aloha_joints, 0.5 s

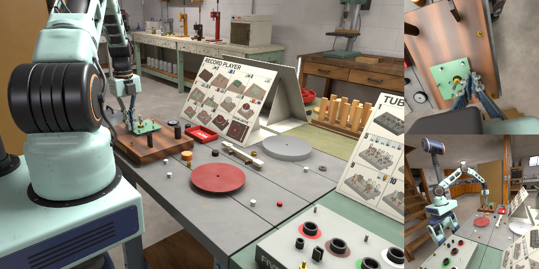R joints -58 53 0 77 -3 50 148, 352 509 73, 3 -1 -100, -100 -3 -3, 3. Torso joints 441. Base. Camera -65 -474 487, 56 73 -40, 79 -61 0
[-1.014, 0.917, 0.008, 1.337, -0.046, 0.880, 2.588, 0.02, 0.441, 0.000, 0.000, 0.000]

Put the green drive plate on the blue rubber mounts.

[-1.017, 0.922, 0.005, 1.335, -0.045, 0.876, 2.595, 0.10, 0.440, 0.000, 0.000, 0.000]
